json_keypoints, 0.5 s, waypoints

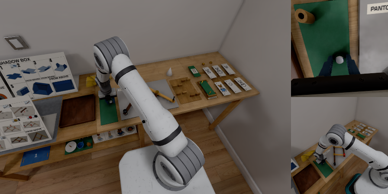R 582 247 24, 0 0 -100, 1 -100 0, 34. Base. Head -14 53. Camera -4 132 803, 58 -14 -80, -24 -97 0
{"arm": {"points": [582.2, 247.4, 143.9, 581.9, 274.1, 23.8, 582.6, 220.1, 24.0]}, "base": [0.0, 0.0, 0.000], "head": [-0.243, 0.925]}

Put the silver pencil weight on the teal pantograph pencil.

{"arm": {"points": [582.6, 247.4, 144.0, 582.3, 267.6, 24.0, 582.9, 226.8, 24.1]}}
